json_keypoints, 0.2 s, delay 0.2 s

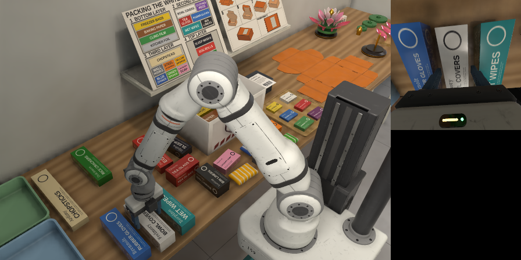R 313 -351 55, 0 1 -100, -100 3 0, 72. Base. Camera 657 221 986, -53 -54 -65, -72 70 0
{"arm": {"points": [313.9, -352.3, 174.5, 359.4, -352.7, 54.4, 267.5, -350.2, 54.7]}, "base": [0.0, 0.0, 0.000]}

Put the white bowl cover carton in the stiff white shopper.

{"arm": {"points": [313.5, -351.9, 163.1, 359.3, -352.5, 43.0, 267.4, -349.8, 43.1]}}
